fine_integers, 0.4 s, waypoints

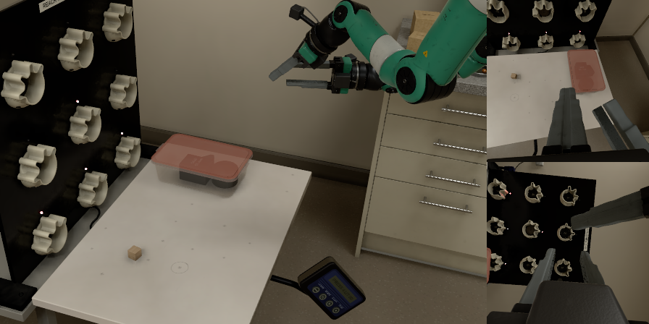R 393 -142 453, 94 34 0, 0 0 100, 36. L 418 -85 468, 68 -17 -72, -5 -98 18, 0. Base. Camera 65 1154 1040, 27 -80 -54, -94 -35 4
39325,-14183,45301,10245,14625,14661,3639,41838,-8494,46847,27505,223,10789,0,0,0,0

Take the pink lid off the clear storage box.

39418,-14188,45320,10234,14647,14653,3639,41885,-8499,46869,27541,211,10754,20,7355,-5619,-875
